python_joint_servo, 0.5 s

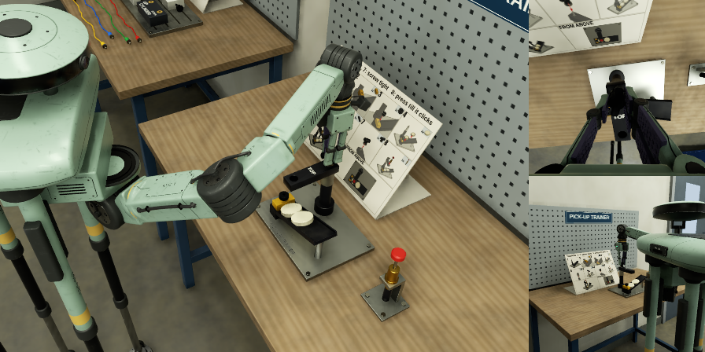R joints 42 119 -76 83 -62 106 33, 729 55 209, 0 0 -100, 26 -96 0, 23. Torso joints 602. Base. Camera 469 -876 1037, 8 72 -69, 99 -10 1
arm.servo_j([0.729, 2.075, -1.329, 1.450, -1.079, 1.844, 0.584])
arm.gripper.move(0.023)
torso.move(0.602)
base.move(0.000, 0.000, 0.000)

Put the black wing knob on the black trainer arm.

arm.servo_j([0.729, 2.084, -1.344, 1.448, -1.075, 1.825, 1.707])
arm.gripper.move(0.016)
torso.move(0.603)
